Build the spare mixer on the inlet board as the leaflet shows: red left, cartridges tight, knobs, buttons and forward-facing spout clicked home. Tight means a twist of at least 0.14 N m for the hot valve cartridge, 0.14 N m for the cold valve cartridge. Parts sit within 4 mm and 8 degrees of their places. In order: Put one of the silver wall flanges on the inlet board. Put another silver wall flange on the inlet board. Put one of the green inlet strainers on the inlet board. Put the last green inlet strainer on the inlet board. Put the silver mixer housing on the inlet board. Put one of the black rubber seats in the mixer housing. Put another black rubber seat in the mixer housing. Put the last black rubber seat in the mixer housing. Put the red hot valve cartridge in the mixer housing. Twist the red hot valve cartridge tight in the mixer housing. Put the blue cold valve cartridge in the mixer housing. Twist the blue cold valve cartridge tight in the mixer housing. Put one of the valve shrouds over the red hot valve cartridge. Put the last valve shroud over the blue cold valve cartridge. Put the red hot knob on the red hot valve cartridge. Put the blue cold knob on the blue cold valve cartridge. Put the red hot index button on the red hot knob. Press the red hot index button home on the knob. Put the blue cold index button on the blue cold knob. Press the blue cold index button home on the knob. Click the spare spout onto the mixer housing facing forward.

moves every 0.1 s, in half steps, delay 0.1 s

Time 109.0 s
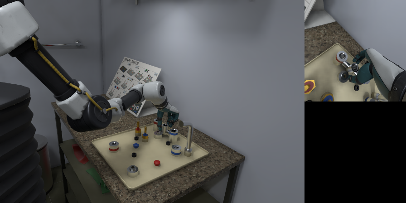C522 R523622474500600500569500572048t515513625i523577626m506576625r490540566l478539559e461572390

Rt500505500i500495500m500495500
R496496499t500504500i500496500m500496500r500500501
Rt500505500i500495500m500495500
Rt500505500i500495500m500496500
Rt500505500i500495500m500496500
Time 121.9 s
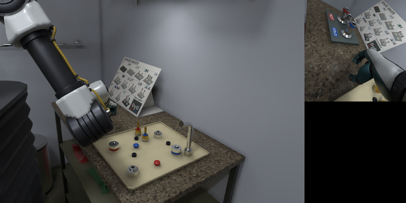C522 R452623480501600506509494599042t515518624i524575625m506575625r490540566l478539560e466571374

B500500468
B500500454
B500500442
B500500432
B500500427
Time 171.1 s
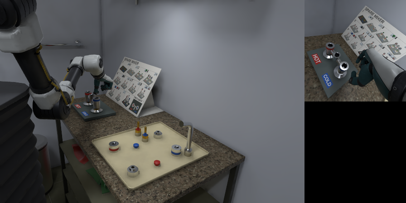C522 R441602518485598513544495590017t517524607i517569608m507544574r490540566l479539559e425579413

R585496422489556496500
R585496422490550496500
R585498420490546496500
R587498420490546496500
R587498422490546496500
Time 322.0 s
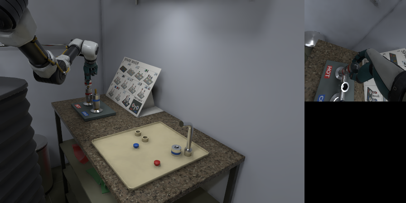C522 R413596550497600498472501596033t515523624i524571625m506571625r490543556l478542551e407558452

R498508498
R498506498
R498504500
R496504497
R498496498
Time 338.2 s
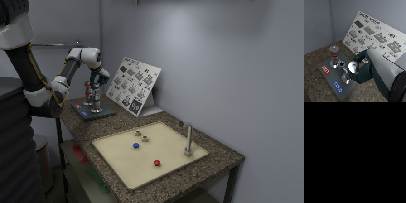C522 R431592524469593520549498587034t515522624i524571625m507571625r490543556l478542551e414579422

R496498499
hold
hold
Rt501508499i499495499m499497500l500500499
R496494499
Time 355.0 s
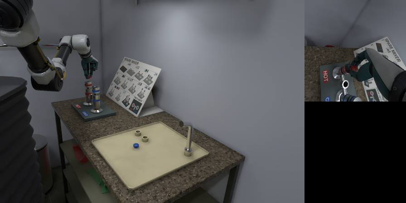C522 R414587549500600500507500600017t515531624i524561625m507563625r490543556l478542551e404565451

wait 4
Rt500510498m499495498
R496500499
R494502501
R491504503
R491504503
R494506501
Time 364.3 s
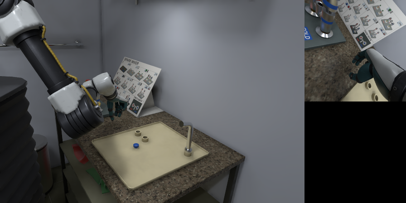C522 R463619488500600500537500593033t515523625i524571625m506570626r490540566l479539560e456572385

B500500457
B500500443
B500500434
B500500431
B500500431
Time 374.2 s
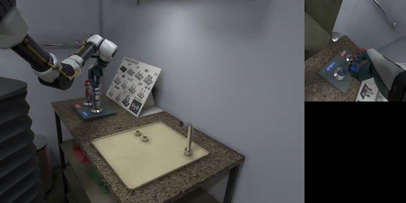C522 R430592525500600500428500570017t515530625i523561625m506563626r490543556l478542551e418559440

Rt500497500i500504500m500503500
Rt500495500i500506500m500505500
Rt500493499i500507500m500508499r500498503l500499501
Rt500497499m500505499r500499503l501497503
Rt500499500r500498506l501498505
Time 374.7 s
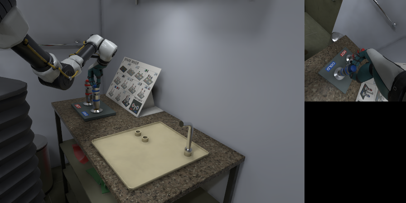C522 R430592525500600500428500570032t515523624i524569625m506570625r490542559l478540553e418559440

Rt500506500i500495500m500495500r500499507l501499507
R496486499i500495500m500496500r500499506
R496476499i500495500m500496500
R496478499t500504500i500495500m500495500
Ri500495500
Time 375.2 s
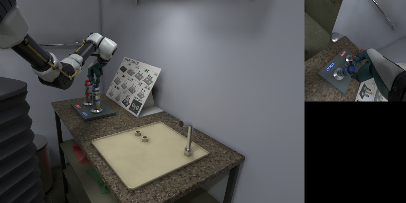C522 R430589525500600500428500570022t515529624i524564625m506566625r490540566l479539560e418558441

Rt500503500i500495500m501495500
R498498500t500503500i500495500m501495500
Rt500504500i500495500m500495500
Rt500504500i500494500m500495500
Rt500504500i500494500m500495500
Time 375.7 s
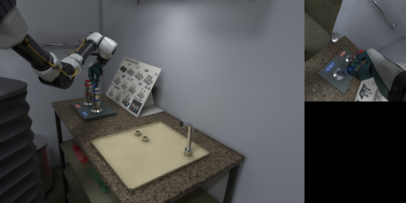C522 R430589526500600500428500570008t515534624i524556626m506558625r490540566l479539560e418558441

Rt500504500i500495500m500495500
Rt500504500m500495500
R498502498t500504500
R498506498t500504500
R496510499
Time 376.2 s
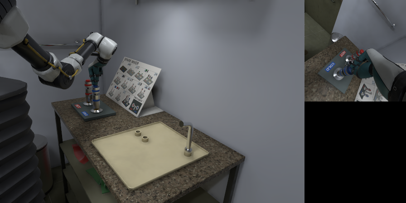C522 R430590526500600500428500570000t515539625i524551626m507550625r490540566l479539560e418558441

R496512497t500504498i499496498m500498499r500500499l500500499
R496512497t501507497i499494498m499497498r500500497l500500498
Rt501508497m499496499l500500497
Rr500500497
Rr500500497l501501498
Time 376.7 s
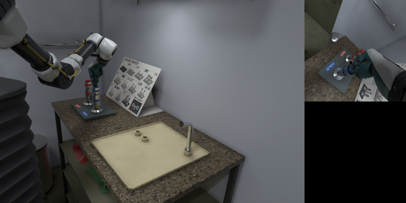C522 R430590525500600501428499570000t515540624i524548625m506549624r490540563l479539557e418558441

R496512499498500500500l501501498
hold
Rr500501498l500501498
hold
R498498502500500500500
R498498500
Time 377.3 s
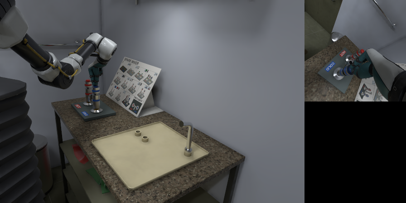C522 R430590525500600500428500570000t515540624i524548625m506548625r490541560l479541554e418558441

R498498500
R496486497
R499474494
R515468484500500500500t501508498i499499499m500498498
R536474470500502500500i499500500r500501499
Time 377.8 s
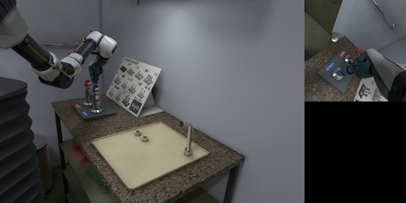C522 R430587525500600500428500570000t515540624i524548625m506548625r490541559l479541554e418558441

R562484450498508500500t501501499i500505501m501505500r500500501l501499501
R582490435498514502500t501489501i501515502m501514501r500500502l501499504
R596494426500520502500t500480501i500523501m500518501r500497504l500500503
R599496422500522500500i500516499m500519500r500498504l500500503
R599498420500520500500t500489500i500512499
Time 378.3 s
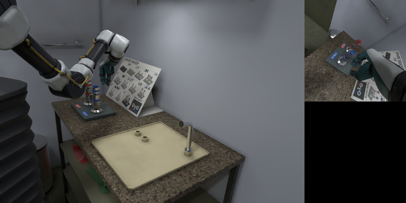C522 R450584510500600500437500577023t515527625i524565627m506565625r490540562l479540557e430564432

R599498422500518500500m500506500r500500502l500500502
R599496424500518500500l500499501
R599496424498518500500r500501501l500499501
R599498420498516500500
R599498422500516500500r500501501
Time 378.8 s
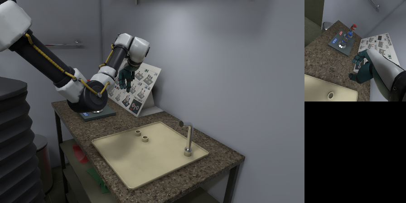C522 R477584490500600500450500587038t515520625i524573626m506573625r490540565l479539559e454566409

R599496422500518500500
R599496420500518500500
R599496420500518500500
R599498422500516500500
R599496424500516500500
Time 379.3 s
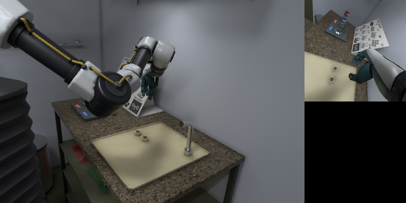C522 R504584470500600500464500593038t515520625i524573626m506573625r490540566l479539559e475554383

R601496422500518500500
R599496422500520500500
R601498422500522500500
R594498427500522500500
R585498434500518498500
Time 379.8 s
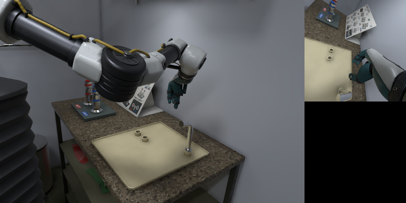C522 R530584450499600500481500598038t515520625i524573626m506573625r490540566l479539559e485536367

R569498445498512498500
R550500458
R529504475
R512508488500500500500
R501506496
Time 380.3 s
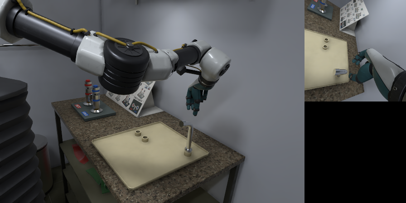C522 R545586439500600500488500599038t515520625i524573626m506573625r490540566l479539559e487531367

hold
hold
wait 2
R494514497
R493534495
R493556495
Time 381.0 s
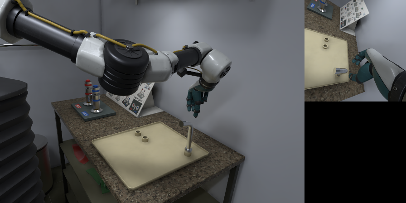C522 R545587438500600500488500599038t515520625i524573626m506573625r490540566l479539559e486533368

R496568497
R496568499
R496560499
R496540499
R494524501
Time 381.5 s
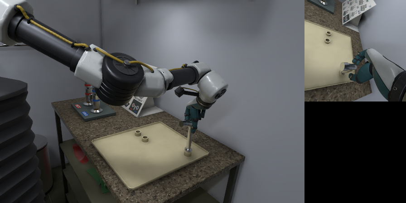C522 R545604437499600500488500599038t515520625i524573626m506573625r490540566l479539559e483541374

R496512499
R496506499
hold
hold
Rt500507500i500493500m500495500
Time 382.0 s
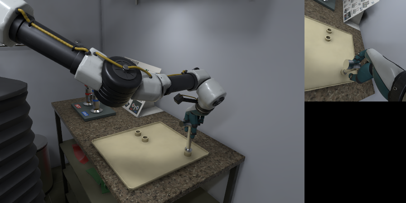C522 R545609438499600500488500599038t515520625i524573626m506573625r490540566l479539559e482544377

hold
Rt500506500i500493500m500495500
Rt500506500i500493500m500495500
Rt500505500i500493500m500495500
Rt500505500i500493500m500495500
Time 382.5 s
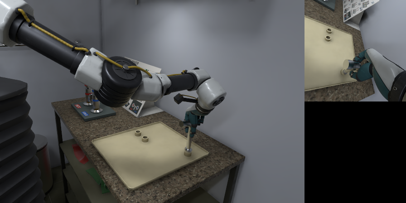C522 R545609438499600500488500599019t515530625i524561626m506565625r490540566l479539559e482544377

Rt500506499i500493499m500495500
Rt500501499i499497499m500495500
Ri499498499m500495500
Rm500495500
Rt500506499i499496499m500499499
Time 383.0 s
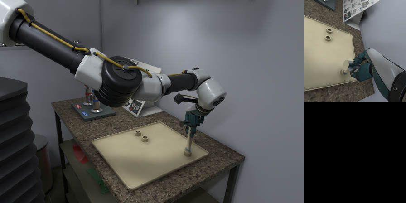C522 R545609438499600500488500599014t515529625i524558626m506558626r490540566l479539559e482544377

Rt501514497i499493498m500497498r500500498l500500498
Rt502518495i498491497m499495497r500500497l501500497
Rm499493497
Ri498490497m500492497r500500497l501501497
Rr500500497
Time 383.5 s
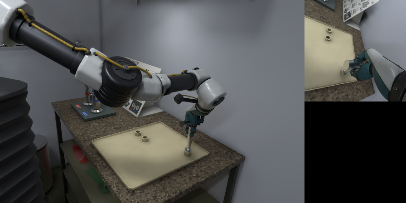C522 R545609438499600500488500599011t515532624i524558626m506558625r491540563l479539556e482544377

R494494499t502516495m500493497l500500498
Rr499500497l500500498
hold
Rr500501497l500501498
hold
R496490499
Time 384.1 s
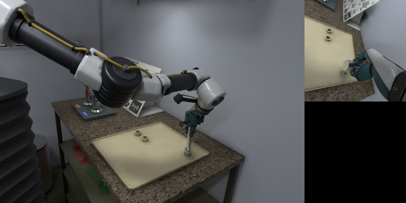C522 R545609438499600500488500599011t515532625i524557626m506558625r490540558l479540553e482544376

R496484499r499501499l500501499
R496474499
R494466499
R487458506500504498500i498490496r500501499
R472454519500508498500t502519494i498489496m499492496
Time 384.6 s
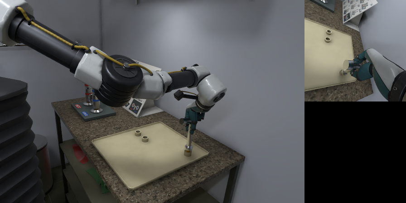C522 R545605438499600500488500599011t515532625i524557626m506558625r490542557l478542551e483542374

R453446534500512500500t502521493m499491496r500501499
R439436548500516500500t502522492i497488495m499490495
R427428558500520500500
R422426563502522500500
R419422567502522502500t503522492
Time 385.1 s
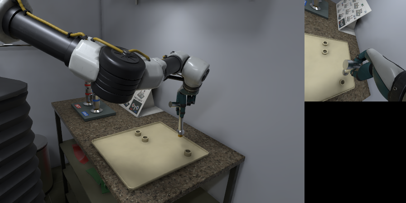C522 R531589449501600499502501600010t514533624i525556626m505558625r490543556l478542551e485532361

R421422565500522502500
R421422567500524502500
R421424567500528500500
R417430569502528500500
R414436572502524500500
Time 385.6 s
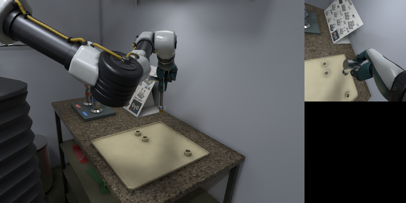C522 R513572464500600499522501598010t514533624i524556626m505558625r490543556l478542551e482541367

R416454571500520500500
R423472566498518500500
R436488554498516500500
R450496540498514500500
R470500521498508500500
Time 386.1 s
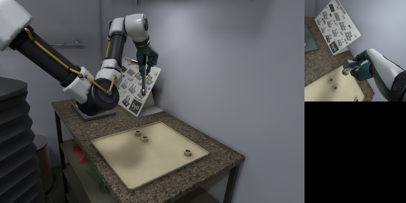C522 R493562482500600500541500591010t514533624i524556626m505558625r490543556l478542551e459565405

R486498508
hold
hold
hold
hold
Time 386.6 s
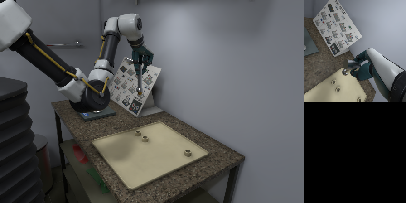C522 R491562484500600500543500590010t514533624i524556626m505558625r490543556l478542551e456566408

hold
R496498499
R498498500
hold
hold
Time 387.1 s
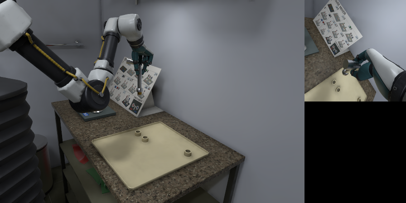C522 R490562485500600500543500590010t514533624i524556626m505558625r490543556l478542551e456566408

hold
B500500503
B500500513
B500500527
B500500541
B500500553
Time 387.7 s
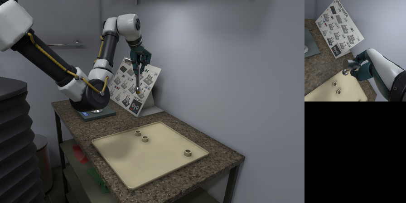C522 R487562489500600500540500592010t514533624i524556626m505558625r490543556l478542551e455566411

B500500563
B500500571
Ri497487495 B500500576
B500500576
B500500576
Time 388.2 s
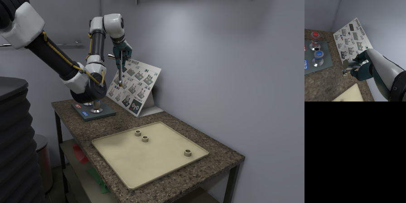C522 R462562514500600500518500598010t514533624i525556626m505558625r490543556l478542551e448566431

B500500571
B500500564
B500500555
B500500543
B500500529
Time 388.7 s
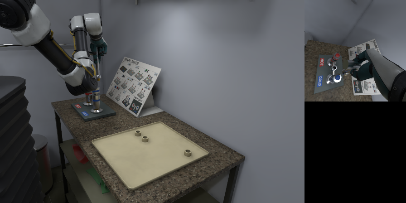C522 R429562534500600500493500600009t514533624i525556626m505558625r490543556l478542551e436566450

B500500515
hold
hold
R500512498 B500500500
R500532500
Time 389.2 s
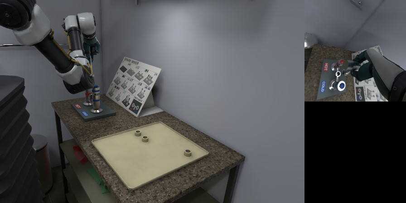C522 R421562537500600500487500599009t514533624i525556626m505558625r490543556l478542551e433566454

R500552500500502500500
R498562500
R498560500
R498548498
R498530498
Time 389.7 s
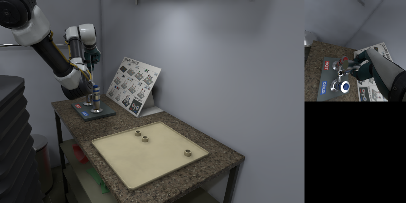C522 R421576538500600500488500599009t514533624i525556626m505558625r490543556l478542551e433570448

R498516498
hold
hold
Rt504522492i496487494m501490495
hold
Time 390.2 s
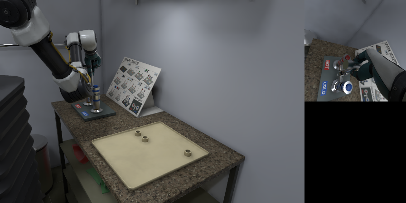C522 R421581538500600500488500599009t514533624i525556626m505558625r490543556l478542551e432572445

hold
hold
R498496498
R499500496502502502500
R501504496503502505500
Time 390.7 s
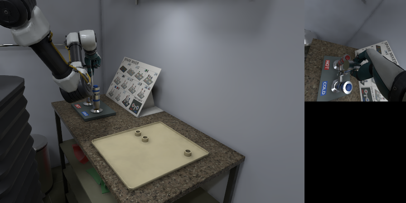C522 R421581538500600500488500599010t515532624i525556625m507558625r490543556l478542551e433572445

R501506496503502507500
R501506496503502505500
R501506496
R501506496
R498508498
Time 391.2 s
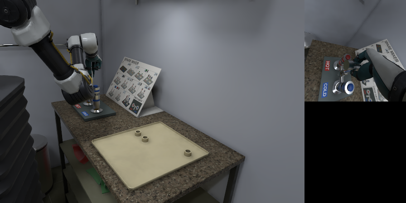C522 R422584537497600502490498599010t515532624i525556625m507558625r490543556l478542551e435572442

R498508498
R498506498
R498504498
R498504498
R498504498
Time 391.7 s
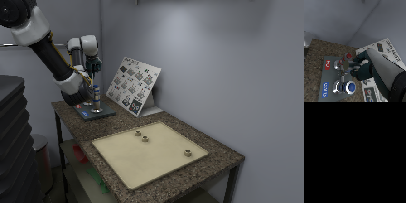C522 R422586537497600502490498599010t515532624i525556625m507558625r490543556l478542551e435573441

hold
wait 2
R496498499
R496502499
R498504500502500502500
R498506498
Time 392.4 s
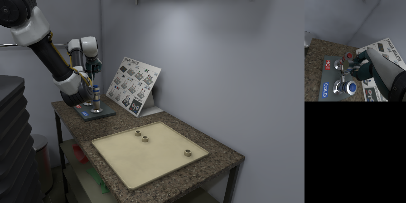C522 R422588538497600502490498599010t515532624i525556625m507558625r490543556l478542551e435573441

R498506498
R496504497
R496504497
hold
hold
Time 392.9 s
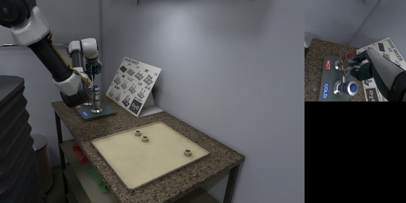C522 R421589538496600503490496599010t515533624i525556625m507559625r490543556l478542551e435574440

hold
R498498498
R498496498
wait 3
R498494498
R498492498
R498490498
hold
hold
R498492498t502511497i498493498m499495498
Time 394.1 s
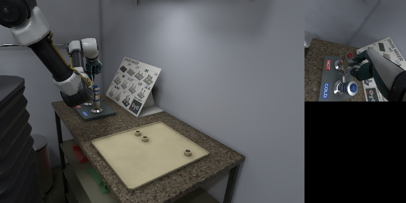C522 R421589538496600502490497599010t515533624i525556625m507559625r490543556l478542551e435574440

Rt500501500i500499500m500499500
Rt500498500i500502500m500502500
Rt500496500i500504500m501504500
Rt500491499i500512499m500510499r500499502l500499501
Rt500487499i499516499m500514499r500497503l500499504
Rt500492500i499512500m499510500r500498506l500499503
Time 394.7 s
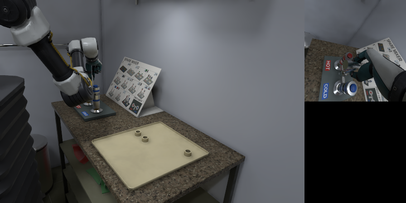C522 R421588538496600503490497599021t515527624i525562626m507564625r490542556l478541551e435574440

Rt500497500i499505500m500504500r500499504l501499505
Rr500500503l500500503
Rr500500502l500500503
R498492498t500501500r500500502
R498484498r500500502
